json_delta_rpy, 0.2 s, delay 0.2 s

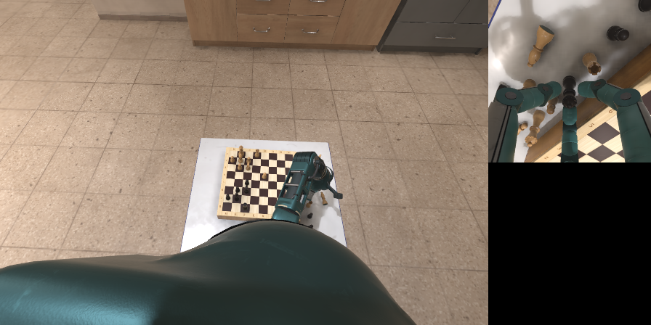R 521 -97 446, 0 0 -100, -46 89 0, 24, tips 0 -21 152, 18 10 152, -17 10 152. Camera 94 23 1264, 48 17 -86, 34 -94 0

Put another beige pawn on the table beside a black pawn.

{"arm": {"position": {"x": -1.6, "y": 19.5, "z": 25.3}, "grip": 0.17}}
